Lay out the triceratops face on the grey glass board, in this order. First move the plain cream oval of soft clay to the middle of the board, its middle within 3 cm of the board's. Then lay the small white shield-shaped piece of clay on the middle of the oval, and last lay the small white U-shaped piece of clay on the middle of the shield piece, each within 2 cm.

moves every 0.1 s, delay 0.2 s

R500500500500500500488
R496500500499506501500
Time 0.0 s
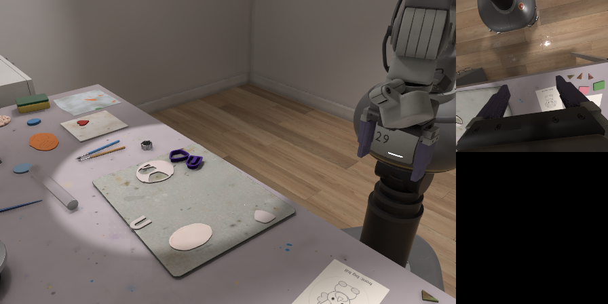C530 R573597403500600500566500425094e598476454

R489500500498515502500
R479501499496527504500
R469502498493537506500
R459503498490546507500
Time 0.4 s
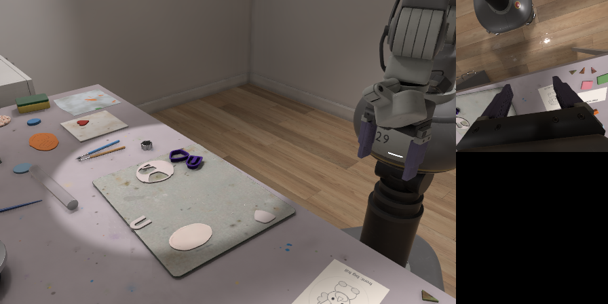C530 R569597402498600498552499415082e598476453

R451504498487551508500
R447506498485554507500
R446507497482555506500
R446508497479555504500
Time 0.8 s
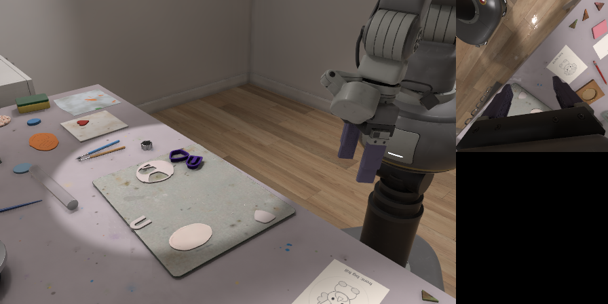C530 R552599402485598489492487401082e599478450

R445509497477554503500
R445510498476553502500
R447510498474551500500
R448511498471550499500
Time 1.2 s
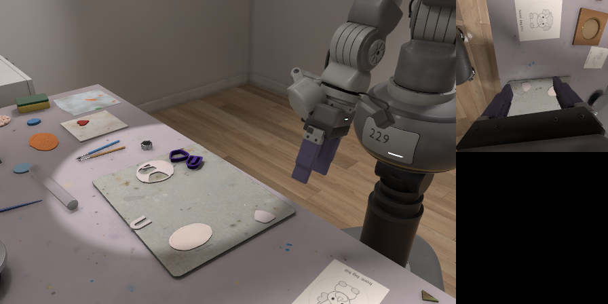C530 R532603400469593478433463436082e594483446

R448513499469549497500
R448514498467548496500
R447514498465547494500e435528538
R447516497464543494500e432536544
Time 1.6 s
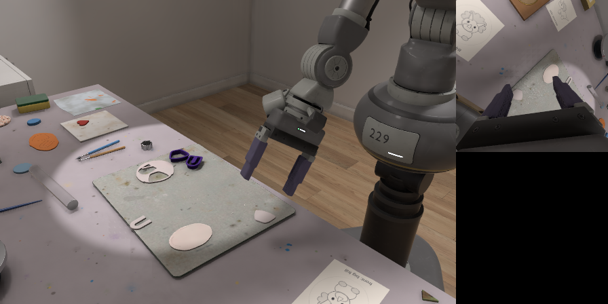C530 R513608400455583469411454505082e577490450

R448518497463539494500e433545548
R453520497465533495500
R459520499468527496500
R468519499474520498500
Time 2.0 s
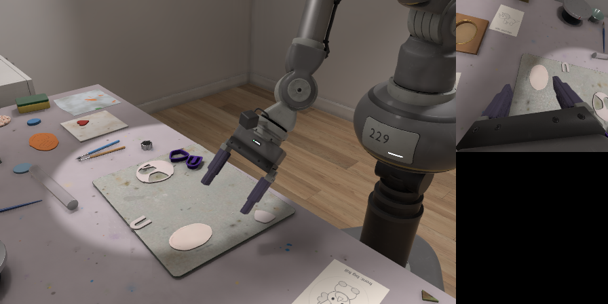C530 R494615399442571461428477565082e554505465

R477518499481513499500
R486514498488507500500
R493509498493503501500
R497504499
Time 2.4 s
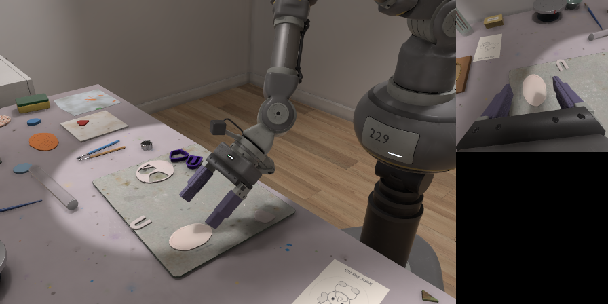C530 R485622398435562456443498582082e543521475

hold
hold
hold
R497504498
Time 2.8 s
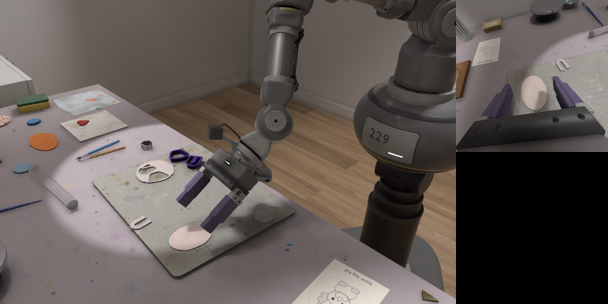C530 R484623398434560455443500582082e541524477

R494508496
R491515495
R491517496
R494518497
R498514498
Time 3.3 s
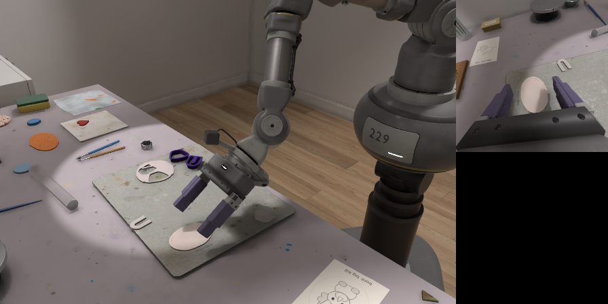C530 R481627397434560455443500582082e540529475

R500509499
R500505500
hold
hold
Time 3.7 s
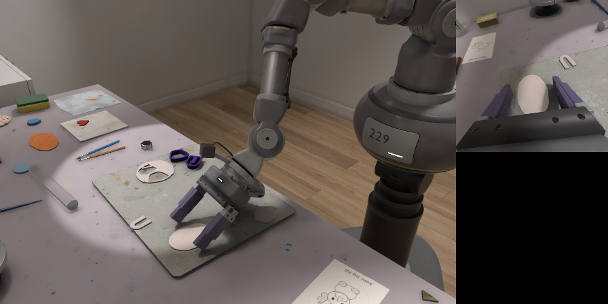C530 R480632396434560455443500582082e539533475

hold
R500500500500500500478
hold
hold
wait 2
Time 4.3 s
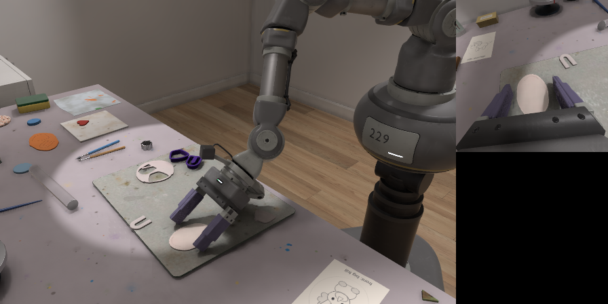C530 R480632396434560455443500582080e539534475

R500501501
R500500503500500500497
R499500507
R497500513
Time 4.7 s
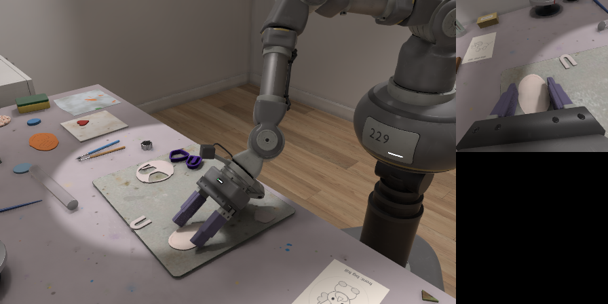C530 R480632396434560454443500582059e539533475

R496499520
R495499527
R495500534
R495500537501500500504
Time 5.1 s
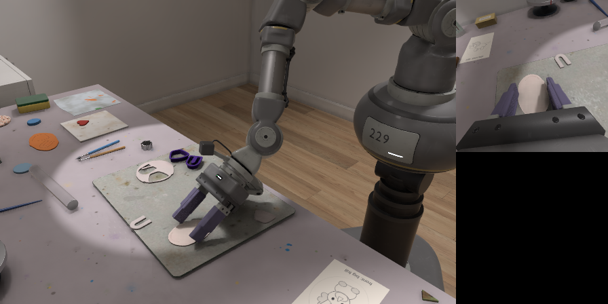C530 R479632401434560454443500582058e538533481

R495501539
R495501538
R494501539
R495500536500500499497e501495529
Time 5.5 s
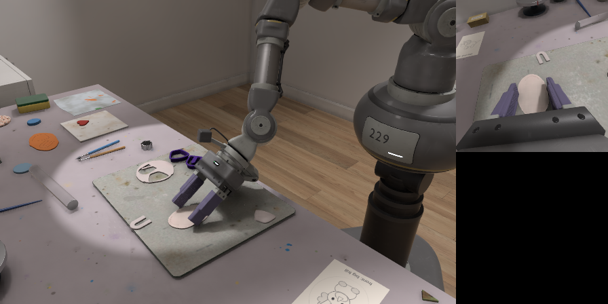C530 R478632415434560455443500582061e537531493

R497500531
R498500524
R498500517
R498499510500500500515
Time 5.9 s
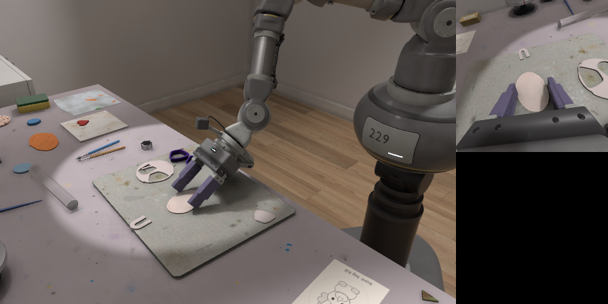C530 R476632428435561455443500582062e537530503

hold
R500500501
hold
hold
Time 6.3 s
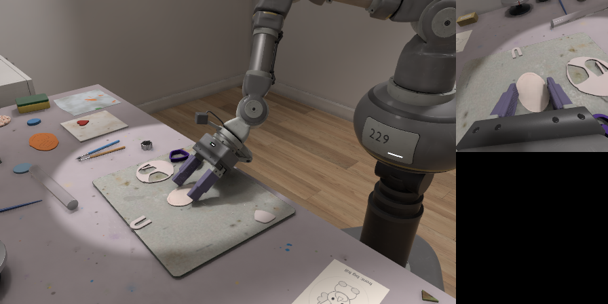C530 R476632431435561455443500582061e538530505

hold
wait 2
R501493500
R503486499500501500500
R507478498500505500500
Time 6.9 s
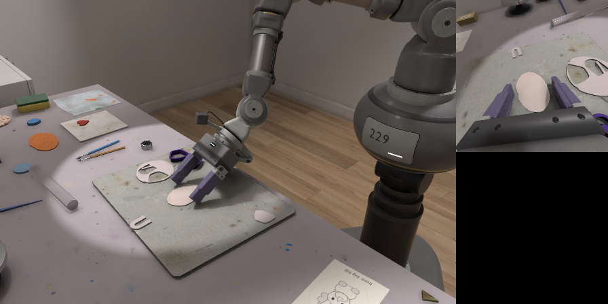C530 R476632431435561455443500582077e538530505

R513475495500510500500
R520476492500516500500
R527481489501520500474
R532488487501522500500
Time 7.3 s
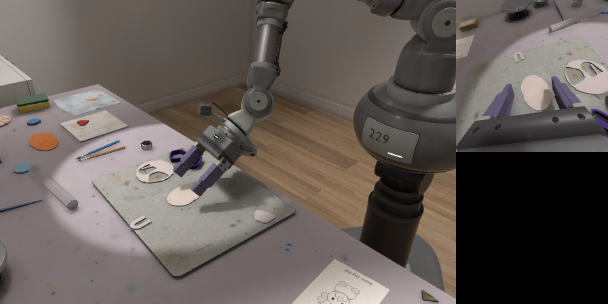C530 R479624430431560460450501587077e540520500

R535492485501522500500
R537495484501522499500
R538498483501522499500
R538500482501522500500
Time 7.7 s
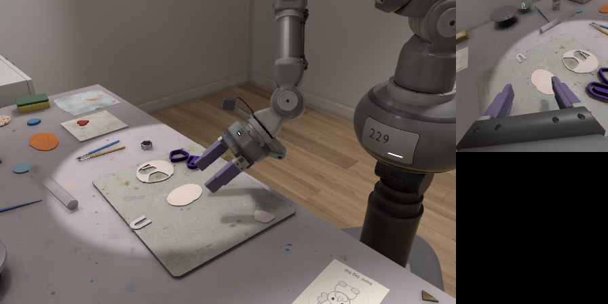C530 R490619425423561480475501597063e543515484

R537502482500522500500
R537504482500522500500
R537506485501522499500
R536507486501521499500
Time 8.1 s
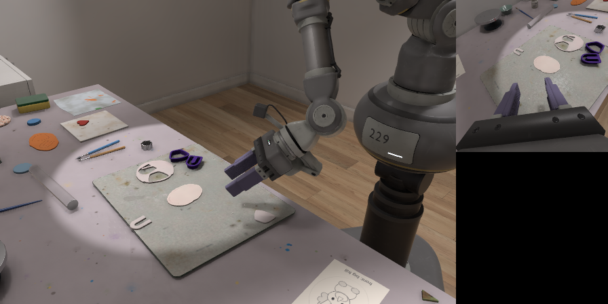C530 R504619418421561502503501600051e546518469

R532507488501519500500
R525507490500515500500
R518507492500511500500
R511505495500507500500
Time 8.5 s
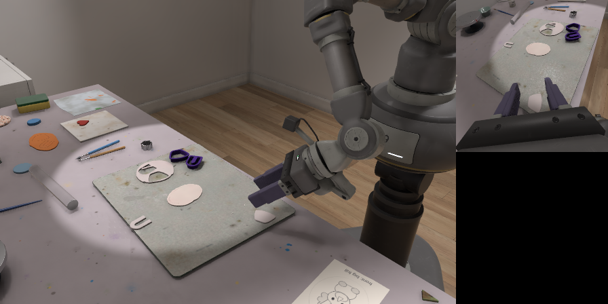C530 R517622413424562522528500596051e549525456

R506503497500504500500
R503501499500502500500
hold
hold
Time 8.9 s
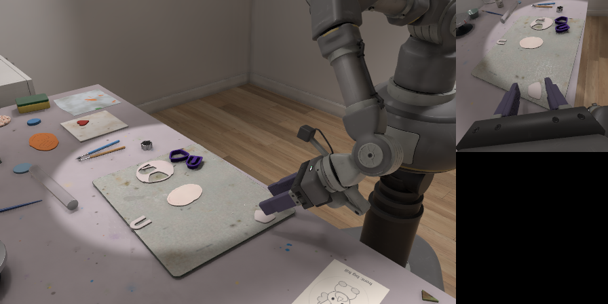C530 R521623411427562528536500593051e550527453

hold
R495504502
R491508505
R489514506
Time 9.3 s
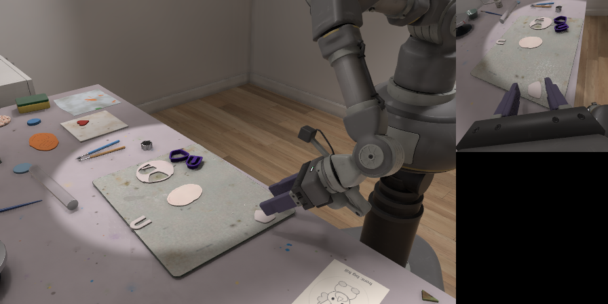C530 R520624411427562529537500593051e550528453

R492517506
R495516504
R497513502
R499509501
